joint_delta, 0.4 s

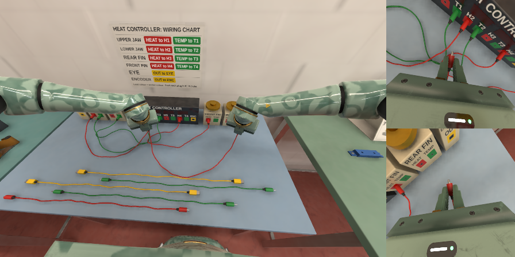R joints 105 29 -120 99 -137 80 -98, 551 -185 92, 38 -19 -90, -43 -90 0, 12. L joints 106 40 -121 104 -138 75 -104, 545 241 94, 40 15 -91, 39 -92 2, 13. Torso joints 349. Base. Camera 142 4 535, 68 4 -73, 6 -100 0

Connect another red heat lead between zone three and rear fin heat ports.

R456481513396550363322488 L451431522376563384345487 B500500500
